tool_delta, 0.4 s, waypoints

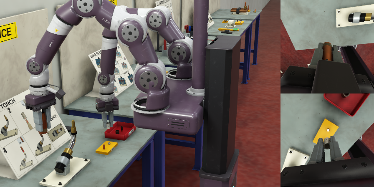R -157 755 1820, 0 100 1, 94 0 33, 18. L -348 585 1402, 0 100 0, 62 0 78, 25. Base. Camera 1668, 0 32 95, 100 1 0

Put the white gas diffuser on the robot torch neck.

R444405382500500500495 L500500500500500500475
